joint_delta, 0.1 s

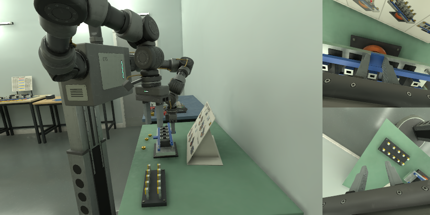R joints 119 39 -117 123 -72 15 -79, 450 -270 362, 0 0 -100, -94 35 0, 42. L joints 85 35 -123 128 -62 -25 19, 350 247 131, 0 0 -100, 36 -93 0, 29. Torso joints 882. Base. Camera 690 -822 552, -35 91 -23, 94 34 -6

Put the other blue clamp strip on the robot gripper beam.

L492500500492504496492471 B500500500
